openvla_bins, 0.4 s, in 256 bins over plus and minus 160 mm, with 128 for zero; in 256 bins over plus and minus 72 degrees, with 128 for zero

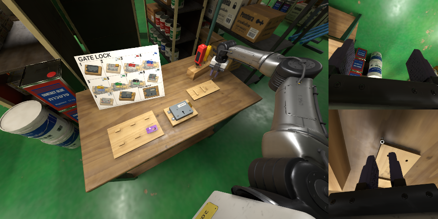R 342 -246 752, -1 54 84, 83 47 -29, 22. L -328 486 -141, 0 53 85, -77 54 -34, 94. Base. Head -39 58. Camera 581, 0 -53 -85

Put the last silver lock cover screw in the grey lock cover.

131 138 147 128 128 128 59 128 128 128 128 128 128 255 128 128 128 128 128
